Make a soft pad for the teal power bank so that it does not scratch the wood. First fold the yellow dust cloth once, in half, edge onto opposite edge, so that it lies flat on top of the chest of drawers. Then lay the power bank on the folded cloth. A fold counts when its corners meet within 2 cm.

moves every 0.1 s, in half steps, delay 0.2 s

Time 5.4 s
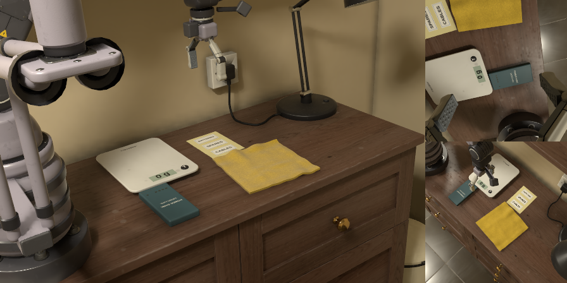C525 R494582502500600499554499416092

hold
R508508503500508500500
R521520509500522500490
R534534516500536500500
R545544521500548500486
R551550524500554500500
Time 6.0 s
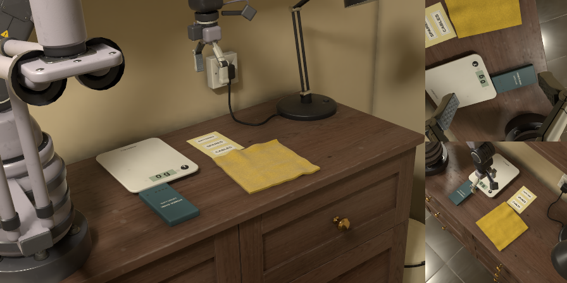C525 R498586503500600499541499409083

R551552524500556500492
R551552524500556500500
R551550524502554498490
R551550524502554498500
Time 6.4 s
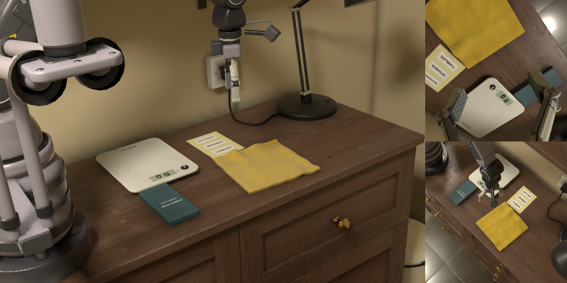C525 R509597508499600499501499400069

R551550522500556500490
R551552522500556500500
R551552524500554498491
R551550524500554500500
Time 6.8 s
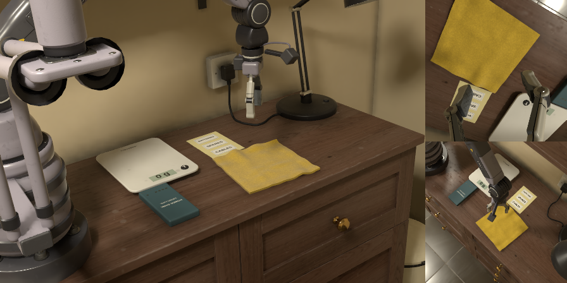C525 R520608513500600499461499408056

R553550525502556500487
R553552525502556500500
R551552524500556500500
R545544521500548498500
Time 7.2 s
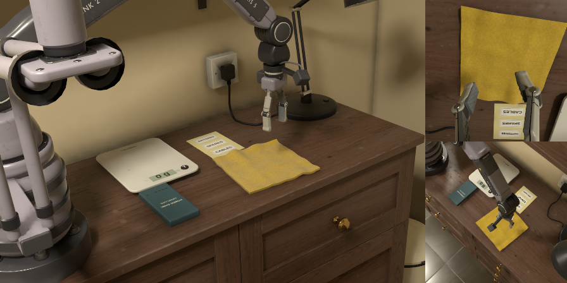C525 R531619518499600500428499431040

R536536516500538498500
R523522510500524500500
R509510506500510500500
hold
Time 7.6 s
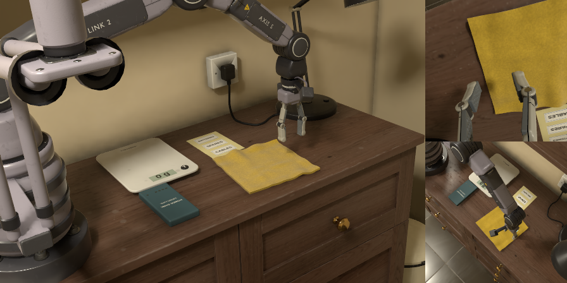C525 R539627522500600500411499455040

hold
R498502500
R498518500
R498536500
R498546500
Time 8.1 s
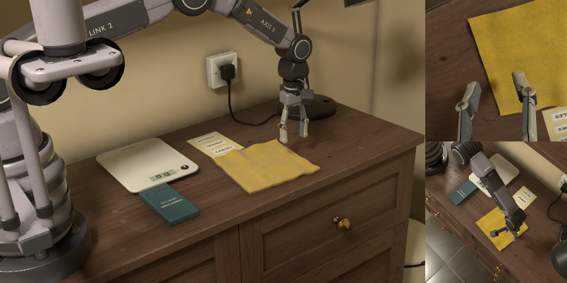C525 R539629522500600500411500455040

R500546500
R500538498500502500500
R500528498
R500520500
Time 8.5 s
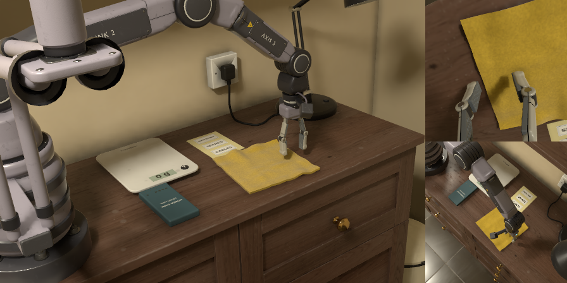C525 R539637522500600500411500455040

R500516500
hold
hold
R498506500500500500490
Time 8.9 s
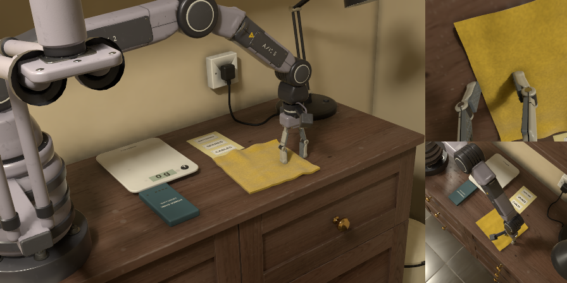C525 R539640522500600500410500456040

R496504499500500500490
R496502499500500500490
R496504499500500500490
R496504497500500500490
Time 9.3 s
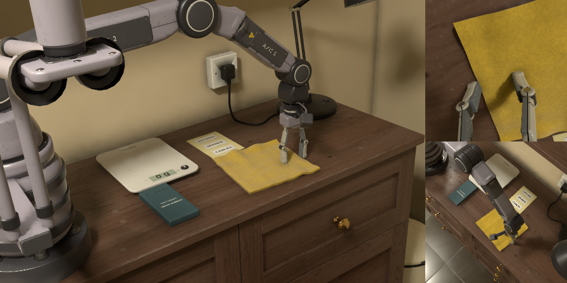C525 R538640522500600500410499456032

R496504497500500500490
R496504497500500500490
R496504497500500500491
hold
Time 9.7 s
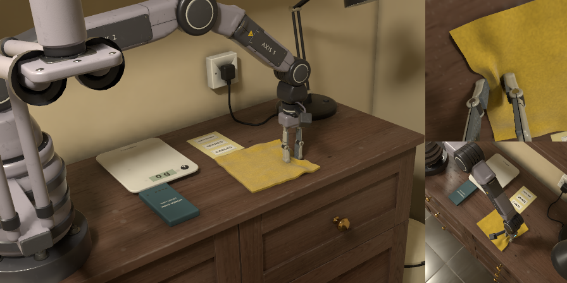C525 R538640521500600500410500456014

R496504497500500500497
hold
R494504497502500498500
R494502497506500489500
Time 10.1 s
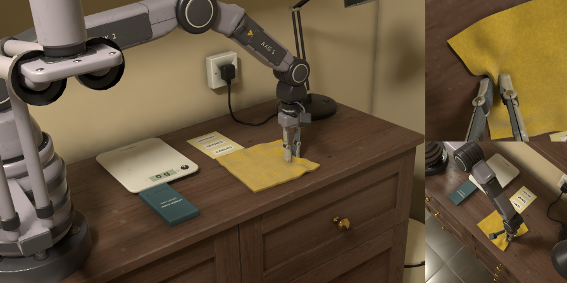C525 R538640521500600500410500456006

R495500495511500480500
R493496495517500472500
R493494495519502469500
R493492495520502467500
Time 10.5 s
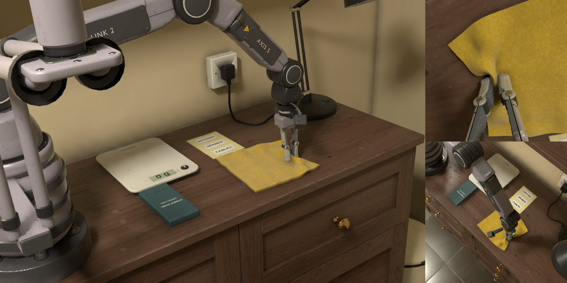C525 R537639521510599506411512456006

R493492495520502467500
R493494495520502467500
R493494495520502467500
R493494495520502467500
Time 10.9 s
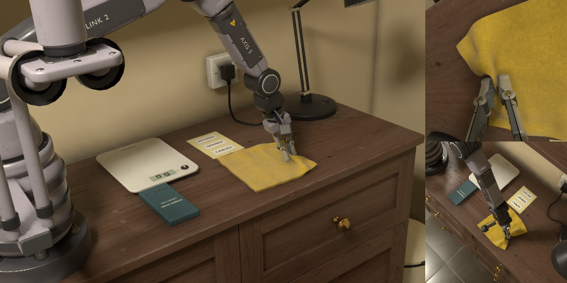C525 R535638520534592520416539461006

R493494495521502467500
R493496495521500467500
R493498495521500467500
R491500494520502467500
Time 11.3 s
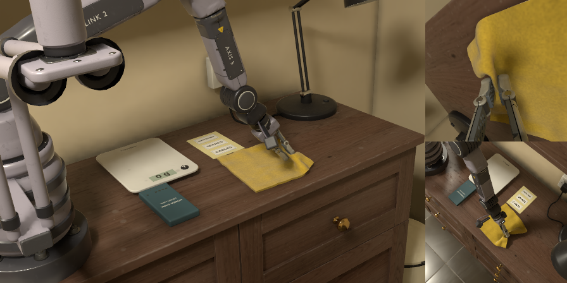C525 R533637519555577532428563470006

R487498492519502469500
R474498486515500472500
R459496479510500477500
R449496476501502484500
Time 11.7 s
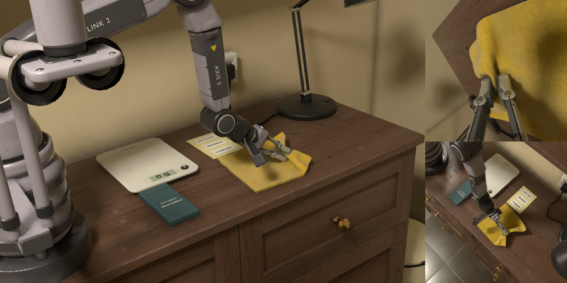C525 R530637517570558541445581480006

R446498473495502491500
R444500469490502500500
R446500469487502506500
R455500475486500510500
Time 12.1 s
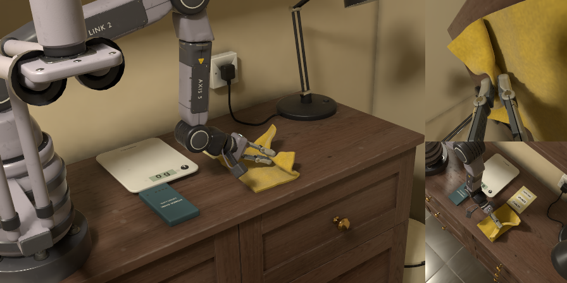C525 R519636512576551541453586481006

R467500479490500513500
R482500487494500509500
R495500495497500504500
R500500500
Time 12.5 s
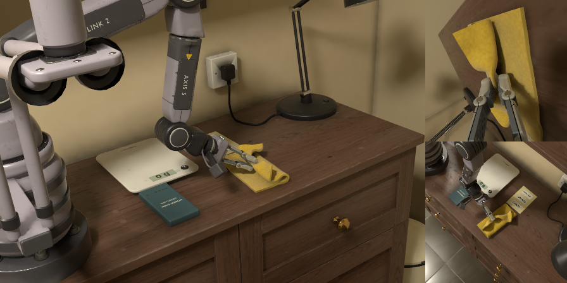C525 R510636507572560536446580474006

hold
hold
hold
hold
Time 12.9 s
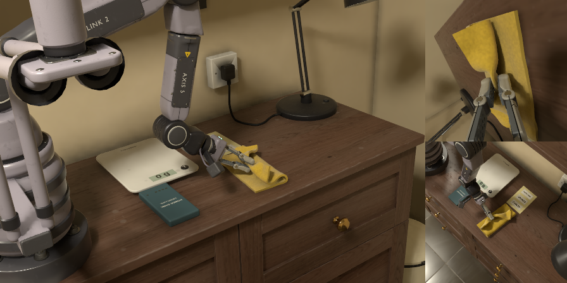C525 R510636507572560535446580473006

R500496500500500500524
R498492500
R492490497
R487488492
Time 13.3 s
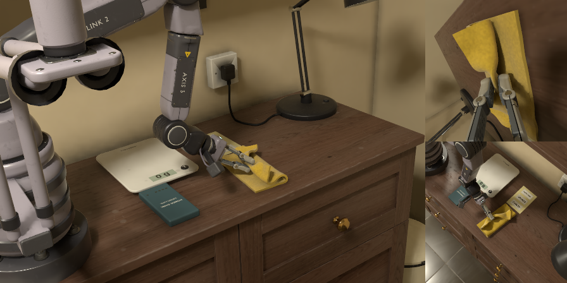C525 R510635507572560535446580473011

R476480486501498504500
R470470485501498508500
R474466486497498516500
R481470491494498523500
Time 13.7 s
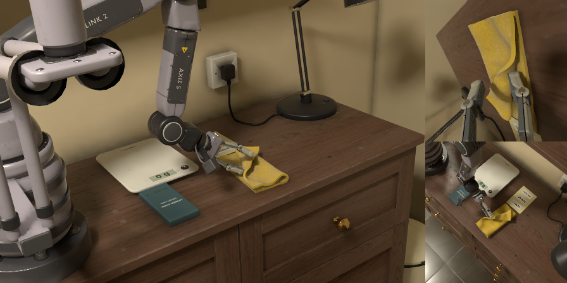C525 R506632505570561536445579473030

R491474494492498527500
R494478497492498525500
R498486500494498515500
R500496500
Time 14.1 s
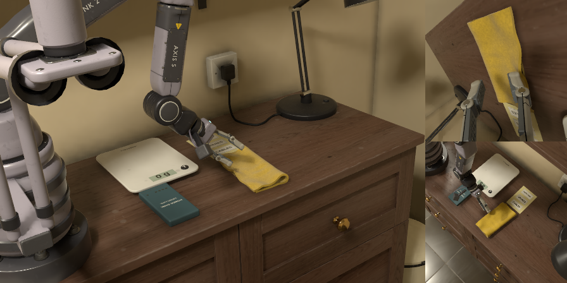C525 R503625503558574534433567469030

hold
hold
R482496489494500509509
R461492476487498518524
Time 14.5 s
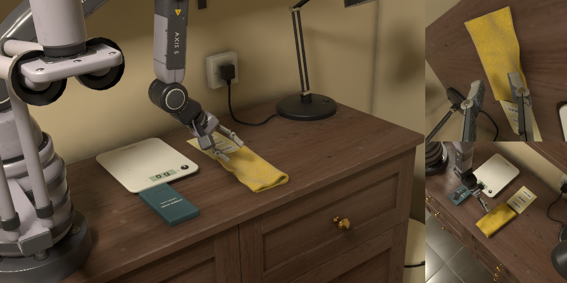C525 R503624503555577533430564467030

R443490463479494527500
R432492455474494534539
R427496452474494538500
R425500451474494538540
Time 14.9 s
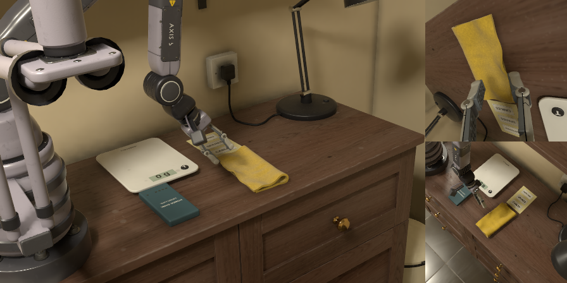C525 R494623497542587525423549459030

R425508451474492538540
R428514454476492537540
R442516460481494531540
R458514471486496524538
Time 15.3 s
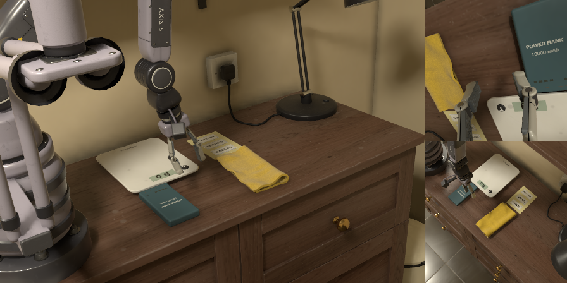C525 R477624487514599509416517449049

R476508484492498513500
hold
hold
hold
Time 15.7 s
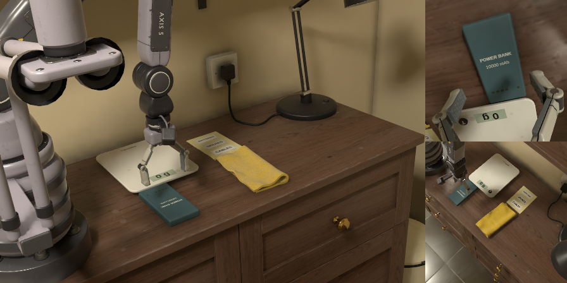C525 R470626481500600500416500446084

hold
hold
R500528502
R498554502
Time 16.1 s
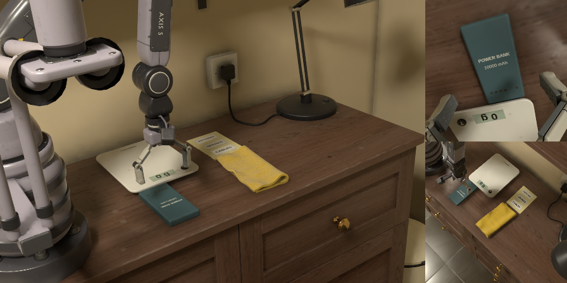C525 R470626481500600500416500446091

R496562501
R496554501500500500490
R498540500
R500526500500500500466
